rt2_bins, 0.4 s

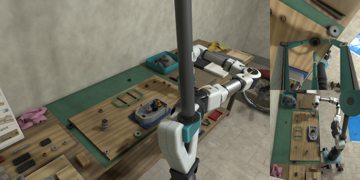R 290 -561 51, 0 1 -100, -98 19 0, 56, tips 0 -35 199, 30 17 199, -30 17 200. Base. Camera -138 632 872, 48 -67 -56, -80 -60 3

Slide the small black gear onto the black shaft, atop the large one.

0 128 127 126 128 128 128 173 128 128 128 128 128 128 128 128 128 128 128 128
